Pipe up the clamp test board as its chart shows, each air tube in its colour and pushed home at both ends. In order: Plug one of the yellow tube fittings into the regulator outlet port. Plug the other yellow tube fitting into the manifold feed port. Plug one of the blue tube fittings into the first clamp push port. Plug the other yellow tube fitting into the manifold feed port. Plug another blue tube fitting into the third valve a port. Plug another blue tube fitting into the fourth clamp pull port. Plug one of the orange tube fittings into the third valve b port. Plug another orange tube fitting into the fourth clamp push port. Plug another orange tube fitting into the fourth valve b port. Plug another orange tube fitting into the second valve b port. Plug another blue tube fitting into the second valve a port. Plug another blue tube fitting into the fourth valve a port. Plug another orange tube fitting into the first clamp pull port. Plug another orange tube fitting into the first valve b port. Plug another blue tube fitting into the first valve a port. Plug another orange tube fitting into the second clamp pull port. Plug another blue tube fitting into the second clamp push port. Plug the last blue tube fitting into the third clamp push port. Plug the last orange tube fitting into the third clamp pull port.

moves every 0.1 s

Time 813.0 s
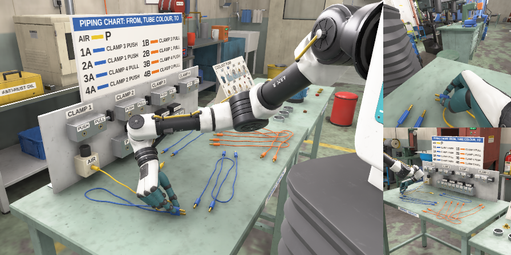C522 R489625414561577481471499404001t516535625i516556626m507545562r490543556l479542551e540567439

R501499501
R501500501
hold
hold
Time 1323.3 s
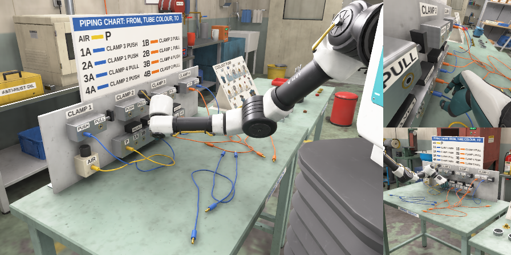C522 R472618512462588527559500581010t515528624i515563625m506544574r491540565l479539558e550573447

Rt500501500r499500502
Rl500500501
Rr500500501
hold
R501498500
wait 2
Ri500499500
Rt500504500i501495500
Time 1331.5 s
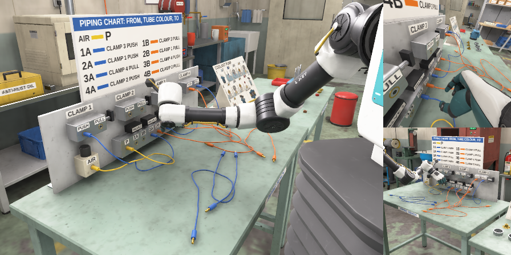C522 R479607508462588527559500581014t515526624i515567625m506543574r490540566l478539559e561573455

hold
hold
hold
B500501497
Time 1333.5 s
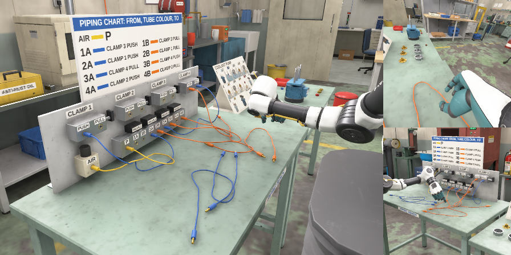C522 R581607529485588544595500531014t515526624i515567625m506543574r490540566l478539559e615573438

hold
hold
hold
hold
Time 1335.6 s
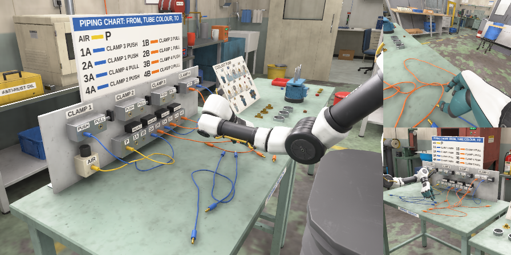C522 R546618500500588547600500499014t515526624i515567625m506543574r490540566l478539559e575578419

R492516491
R497509495
hold
hold
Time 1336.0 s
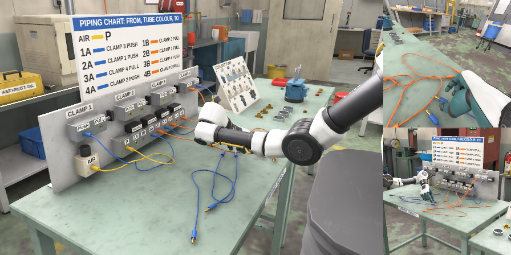C522 R544623498500589546600500499014t515526624i515567625m506543574r490540566l478539559e573578418

hold
R500505499500502500500
R499511498501504500500
R498512498
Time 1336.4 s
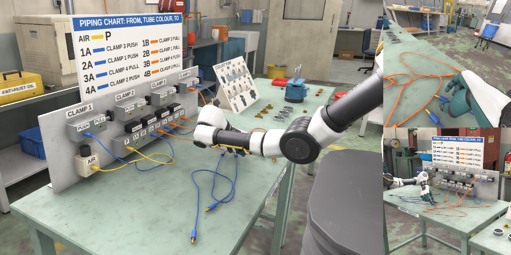C522 R544626498502588547600500496014t515526624i515567625m506543574r490540566l478539559e571577418

R499509498
R500505499
R500503499
R500502498
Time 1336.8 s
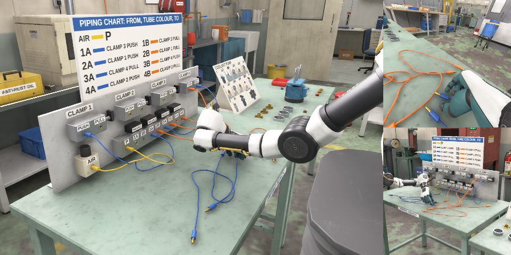C522 R544629498502588547600500496013t515527624i515567625m506543574r490540566l478539559e570577418

R500501498
hold
Rt499503500i500497500
Rt500507498i501493498m500500498r500500498l500500498
Rt500509498i501491498m500500497r500500497l501500497
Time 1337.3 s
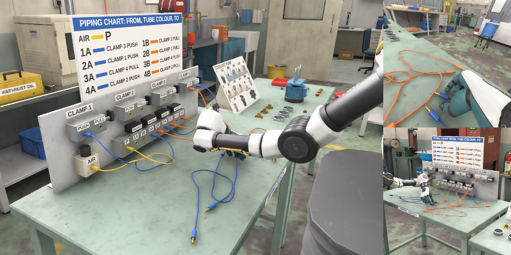C522 R543629497502588547600501496010t516529624i516565625m506543574r490540565l478539559e570577418

Rt499506499i500495499m500500497
Rt499505499i500495499m500500497r500500497l501501497
Rt499505499i500495499m500500497r500500497
Rt499506498i501494498m500500497l500500498
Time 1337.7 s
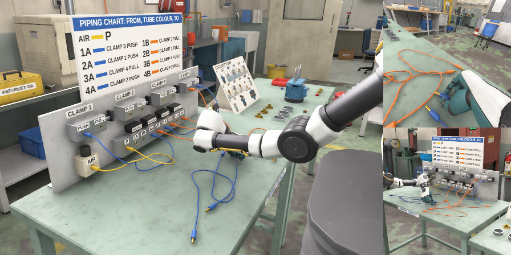C522 R543629497502588547600501496001t517535623i516559624m506543569r490540561l479540555e570577418

Rt499506499m500500497r500500497l500500498
Rt499506499i501495499m500500497l500500498
Rm500500497r500501497l500501498
Rt499507498i500494499m500500497l500501498
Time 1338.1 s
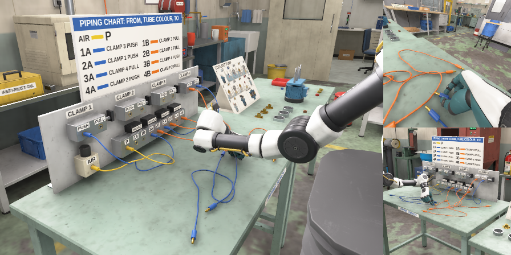C522 R543629497502588547600500496000t517536623i516558624m506543566r490540559l479540553e570577418

Rm500501498
Rt499508498i501493498r499501499l500501499
Rm500501499
Rm500501499
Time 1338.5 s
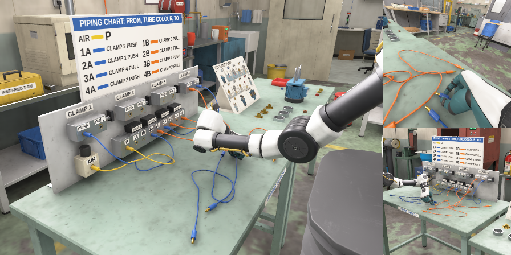C522 R543629497502588547600500496000t517536623i516558624m506544563r490542557l478541551e570577418

Ri501492498r500501499
R501500499
hold
hold
R501499499
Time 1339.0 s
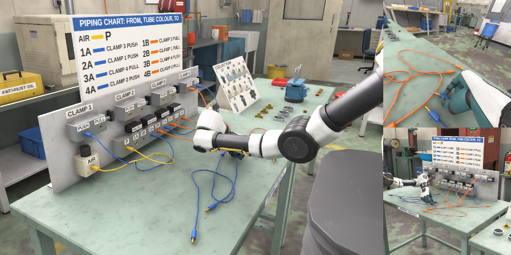C522 R544629497502588547600500496000t517536623i516557625m506545563r490542556l478542551e570577418

R501498499
R501497499
R501495499t500510497i501492497r500501499
R501494499t500508498i501493498
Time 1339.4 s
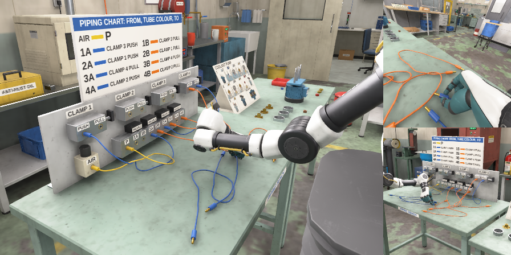C522 R544628497502588547600500496000t516536623i516557625m506545563r490543556l478542551e570577418

R500493499t501504499i501496499r500501500
R500492499t500503499i500497499m500500502r500500502l500500501
R500492499m500500503r500499502l500499502
R497492499r500499502
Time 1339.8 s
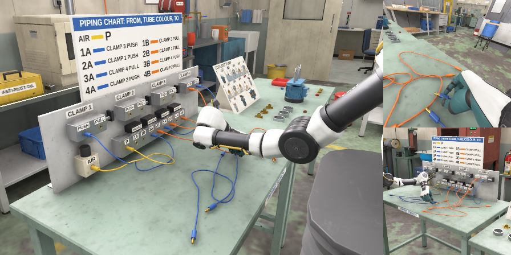C522 R544626497502588547600500496001t516536624i516558625m507545565r490542558l478541552e571577418

R494493500t501504499m500500502r500499502
R490493501
R487494501
R486496501
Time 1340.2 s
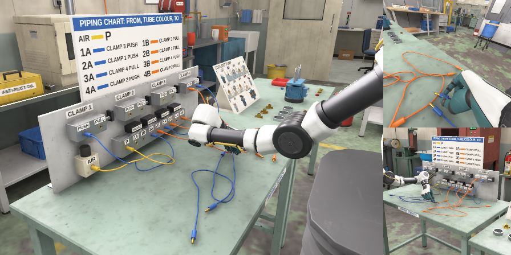C522 R539624498502588547600500496000t516536624i516558625m507545566r490542559l478541553e567574419

R485497502
R486498502
R488498501
R491499500
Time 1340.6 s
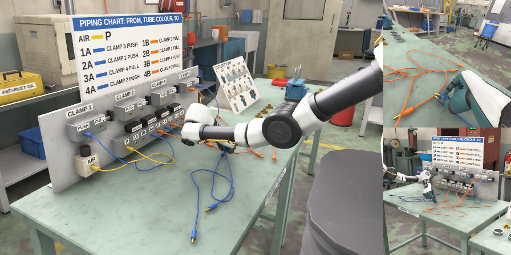C522 R534624499502588547600500495000t516536624i516558625m507545566r490542559l478541553e560568420

R494499499
hold
hold
hold
R500499499
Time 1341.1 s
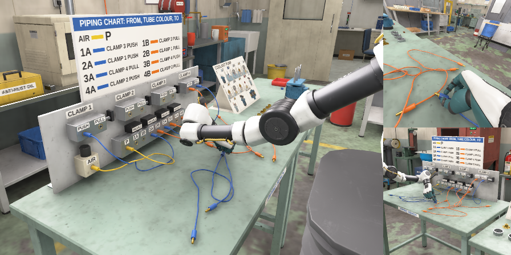C522 R532625500502588547600500496000t516536624i516558625m507545566r490542559l478541553e558566421

R499500499
R499500499
R500501499
hold
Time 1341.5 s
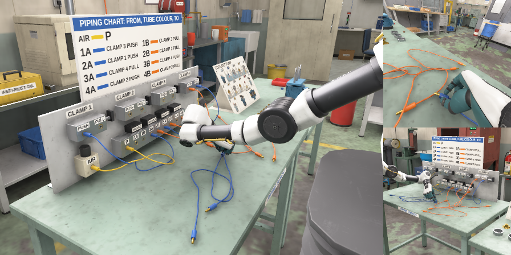C522 R532626500502588547600500496000t516536624i516558625m507545566r490542559l478541553e557565421

hold
hold
R501499498
hold
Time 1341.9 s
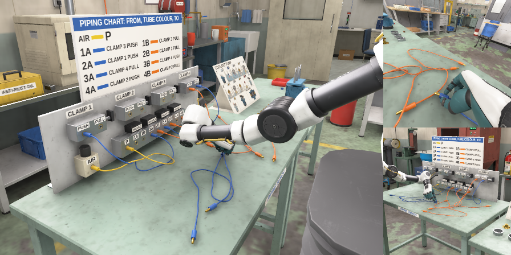C522 R532626500502588547600500496000t516536624i516558625m507545566r490542559l478541553e557565421

R501499498
hold
hold
R501499498t500503499m500500501l501500501
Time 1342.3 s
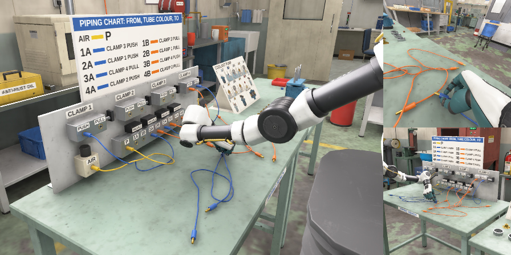C522 R532626500502588547600500496000t517536624i516558625m507545566r490542559l478541553e557565421

Rt500501500i500498500
Rt500499500i500501500m500500499l500500499
Rm500500499l499500499
R500499499
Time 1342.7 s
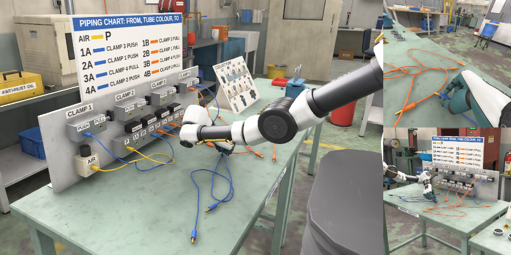C522 R532626499502588547600500496002t517535624i516559625m507545566r490542559l478541553e557565421

Rt500501500
R500499500i500499500
hold
R500499499
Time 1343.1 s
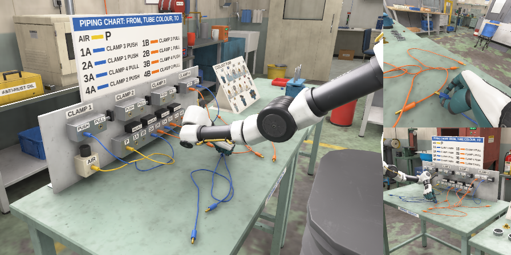C522 R532626500502588547600500496002t517535624i516560625m507545566r490542559l477540553e557565421

R500499499
Ri500498499
Rt500502499
Ri500498499
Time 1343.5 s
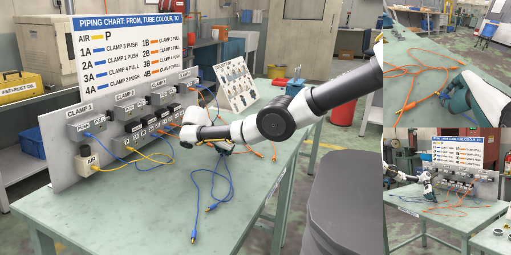C522 R532627500502588547600500496002t517535624i516559625m507545566r490542559l477540553e557564422

hold
Ri500497500
Rt498499500i500501500m500499503r500499502l501499502
Rt498502499i500498499m500499508r500499506l501499506
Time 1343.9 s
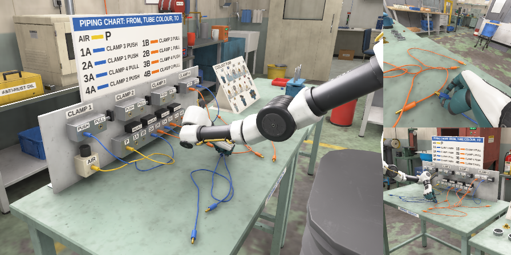C522 R532627500502588547600500496002t516535624i516560625m507544566r490541560l478540553e557564422

Rt499505499i501495498m500499505r500499503l501499504
Rt501506499m500500499r500501499l501501500
R501497499t502509498i502491498m500500497r500500497
Ri501492498m500500497r500500497l501501498
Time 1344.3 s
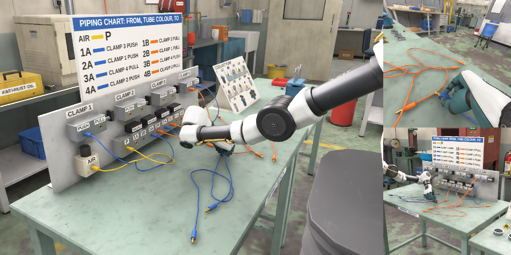C522 R532627500502588547600500496000t516536624i516559625m507543569r490541561l479540556e557564422

Rt501507498i501493498m500500497r500500497l500500498
Rt500504499i500495499l500500498
Rt500502499i500497499m500500497r500501498l500500498
Rt501504499i501495499m500501499
